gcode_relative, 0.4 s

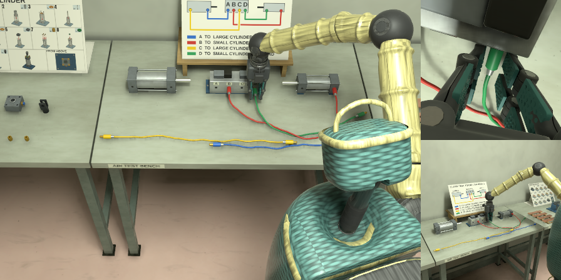R 823 -106 54, -3 1 -100, -31 -95 0, 25. Base. Camera -388 500 1476, 58 -20 -79, -32 -95 1

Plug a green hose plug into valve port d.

G91 G1 X-2.0 Y1.2 Z0.3 A-0.5 B-1.1 C0.0 S24.6
